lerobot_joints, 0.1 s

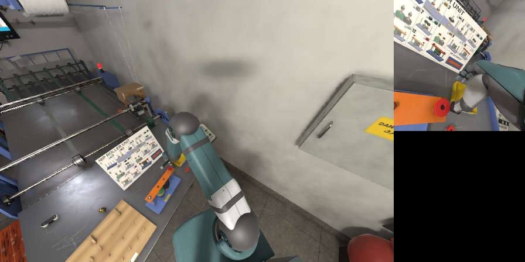R joints -16 51 111 -18 0, 584 167 175, 0 0 -100, 96 28 0, 59, tips 10 8 124, 24 82 126, 6 83 125. Torso joints 936. Base. Camera 18 145 993, 68 -24 -69, -33 -94 0
{"j1.pos": -16.1, "j2.pos": 50.6, "j3.pos": 110.5, "j4.pos": -18.3, "j5.pos": -0.1, "grip.pos": 62, "thumb_x.pos": 9.6, "thumb_y.pos": 8.5, "thumb_z.pos": 123.6, "index_x.pos": 24.3, "index_y.pos": 82.2, "index_z.pos": 125.7, "middle_x.pos": 6.0, "middle_y.pos": 83.0, "middle_z.pos": 125.1, "t1.pos": 936.4, "forward.pos": 0.0, "left.pos": 0.0, "turn_left.pos": 0.0}

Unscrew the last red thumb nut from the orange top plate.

{"j1.pos": -18.2, "j2.pos": 50.8, "j3.pos": 110.0, "j4.pos": -18.0, "j5.pos": 0.0, "grip.pos": 58, "thumb_x.pos": 15.6, "thumb_y.pos": 12.5, "thumb_z.pos": 124.6, "index_x.pos": 24.3, "index_y.pos": 82.4, "index_z.pos": 125.8, "middle_x.pos": 5.9, "middle_y.pos": 83.2, "middle_z.pos": 125.1, "t1.pos": 936.4, "forward.pos": 0.1, "left.pos": 0.0, "turn_left.pos": 0.0}
